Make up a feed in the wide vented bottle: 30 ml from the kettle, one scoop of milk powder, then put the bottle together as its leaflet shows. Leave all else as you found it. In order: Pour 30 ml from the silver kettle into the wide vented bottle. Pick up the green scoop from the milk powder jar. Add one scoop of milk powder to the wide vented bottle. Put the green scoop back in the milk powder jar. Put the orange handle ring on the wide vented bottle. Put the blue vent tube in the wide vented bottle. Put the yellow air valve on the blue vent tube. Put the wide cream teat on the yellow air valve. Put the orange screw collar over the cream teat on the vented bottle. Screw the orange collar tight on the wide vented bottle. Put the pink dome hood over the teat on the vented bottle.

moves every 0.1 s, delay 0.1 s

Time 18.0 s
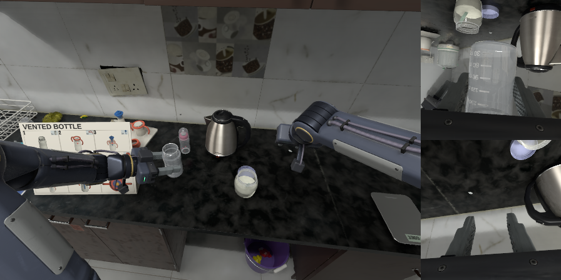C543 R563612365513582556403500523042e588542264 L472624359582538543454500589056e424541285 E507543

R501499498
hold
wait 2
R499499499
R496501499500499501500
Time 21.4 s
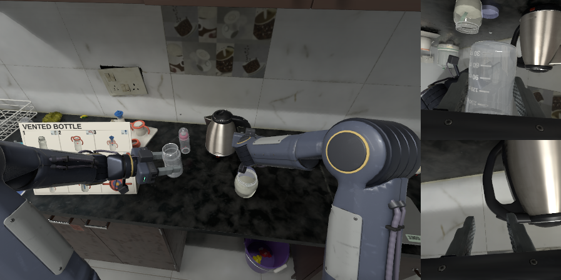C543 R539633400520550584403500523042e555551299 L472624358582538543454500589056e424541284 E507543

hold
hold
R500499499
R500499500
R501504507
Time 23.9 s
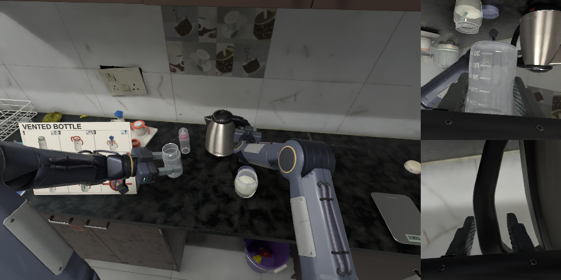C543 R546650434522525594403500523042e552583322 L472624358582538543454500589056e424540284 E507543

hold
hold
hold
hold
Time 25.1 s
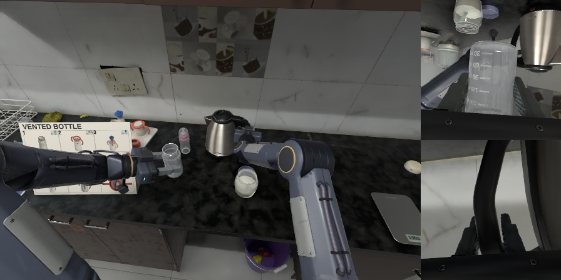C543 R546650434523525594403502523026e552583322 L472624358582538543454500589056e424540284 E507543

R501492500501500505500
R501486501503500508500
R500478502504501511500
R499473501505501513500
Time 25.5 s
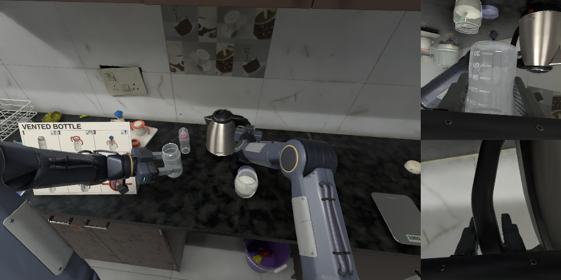C543 R546647434521525594403495523030e553582321 L472624358582538543454500589056e424540283 E507543

R499467501504500511500
R500464500
R500464499502500506500
R499472498
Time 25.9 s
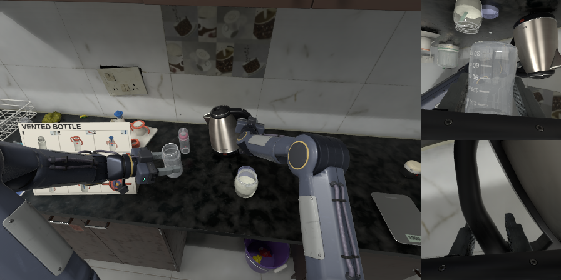C543 R546635435520523595403489523036e555575318 L472624358582538543454500589056e424540283 E507543

R500484499501500506500
hold
hold
hold
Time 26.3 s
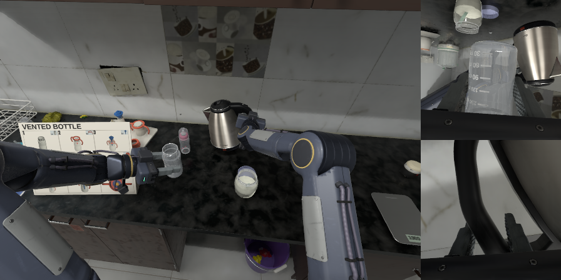C543 R546632435520523595403488523036e555573317 L472624358582538543454500589056e424540284 E507543

hold
hold
hold
hold
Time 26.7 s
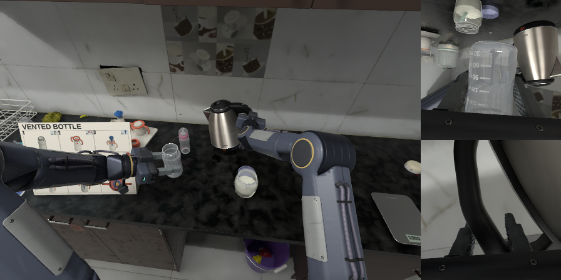C543 R546632435520523595403488523036e555573317 L472624358582538543454500589056e424540284 E507543

hold
hold
hold
hold
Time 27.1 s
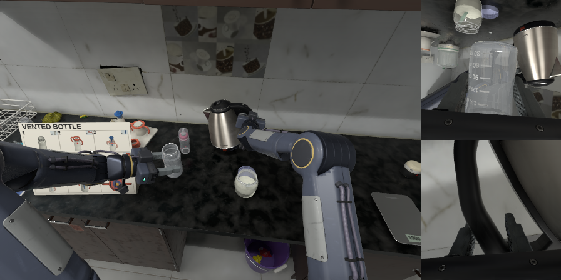C543 R546632435520523595403488523036e555573317 L472624358582538543454500589056e424540283 E507543

hold
hold
hold
hold
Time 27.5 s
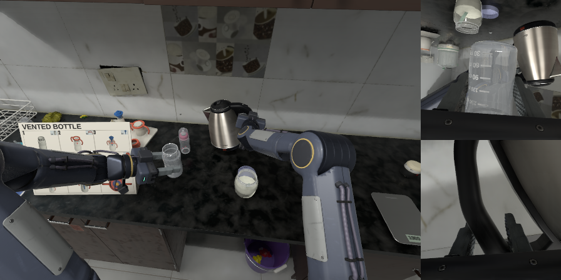C543 R546632435520523595403488523036e555573317 L472624358582538543454500589056e424540284 E507543

hold
hold
hold
hold
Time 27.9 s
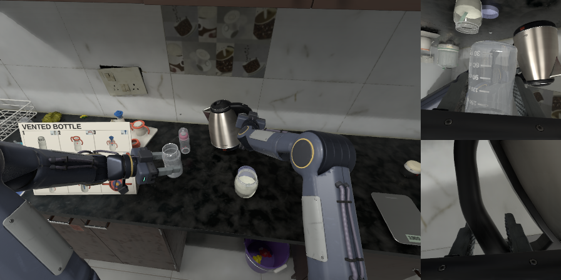C543 R546632435520523595403488523036e555573317 L472624358582538543454500589056e424540284 E507543

hold
hold
hold
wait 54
R501486493
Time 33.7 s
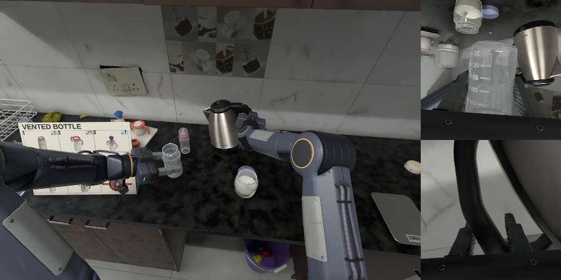C543 R546632435520523595403488523036e555573317 L472624358582538543454500589056e424540284 E507543

R503475487501500506500
R504462480501499508500
R503459474501498509500e520469475
R500461471501496505500e519469473
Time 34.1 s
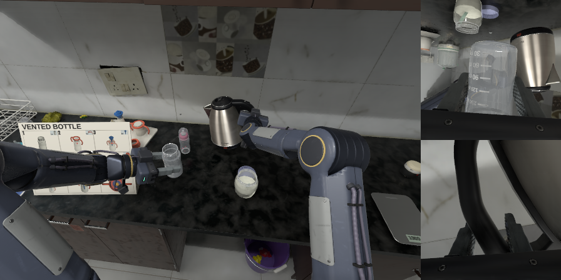C543 R547624430519523595404486522036e557566312 L472624358582538543454500589056e424540283 E507543

R498467469500495501500e515472473
R495470466500494498500
R494470465500494498500
R494470463500494498500
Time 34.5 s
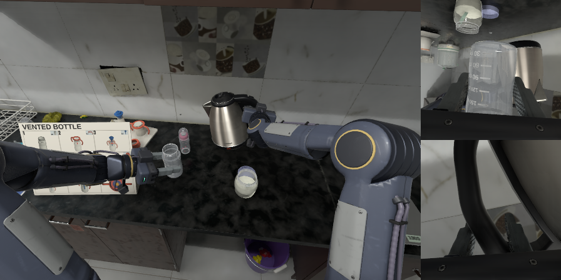C543 R546609416512523597401491514036e564551297 L472624358582538543454500589056e424541284 E507543

R493470462500494498500
R493471462500494498500
R492470462500494498500
R493470462499494499500
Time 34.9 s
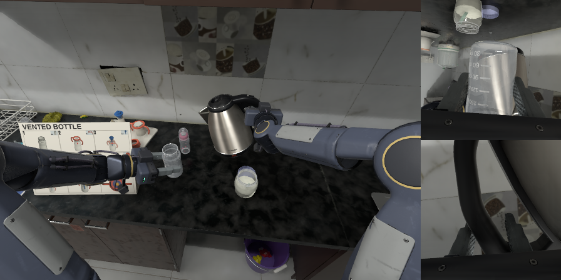C543 R543598401505522597400501505036e567541281 L472624358582538543454500589056e424541284 E507543

R493471463499494498500
R490471466500493498500
R487472472500494497500
R485474480500495495500
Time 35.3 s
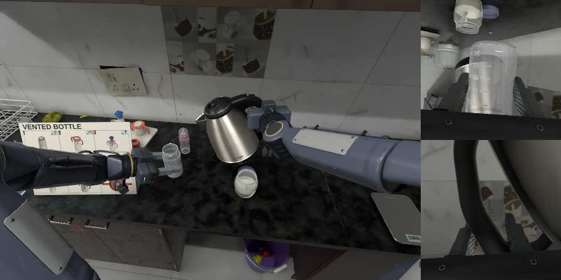C543 R539587387497522597401510495036e570536265 L472624358582538543454500589056e424541284 E507543

R485478488501495493500
R483479493502494492500
R482480495502494492500
R480480495502495492500
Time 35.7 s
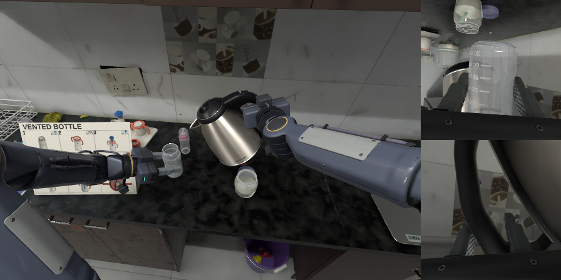C543 R532579382493521598404525488036e569535261 L472624358582538543454500589056e424541284 E507543

R480481495501495492500
R480481495501496492500
R482483495502497493500
R484486495502499494500
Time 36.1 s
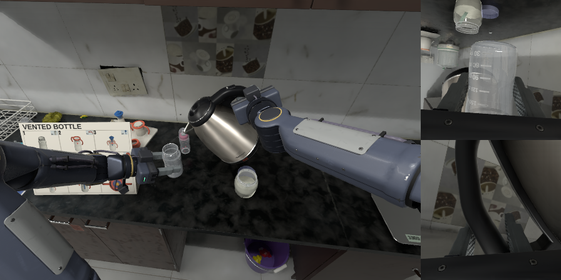C543 R523572381490519598410541483035e567534260 L472624358582538543454500589056e424541284 E507543

R486487494501499495500
R489489494501499497500
R493491495500500499500
R497495497
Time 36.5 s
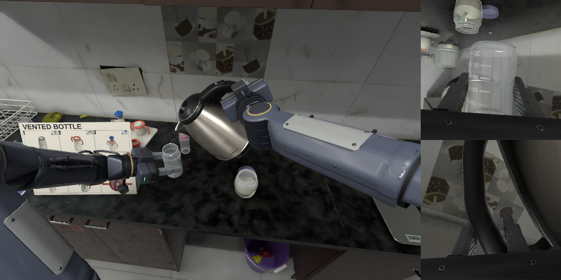C543 R518568380491518598414549483032e565534260 L472624358582538543454500589056e424541284 E507543

hold
hold
hold
hold
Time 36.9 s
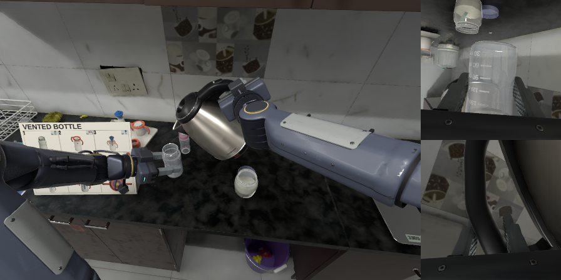C543 R517567380491518598415550483032e564534260 L472624358582538543454500589056e424541284 E507543

hold
hold
R500498497
hold
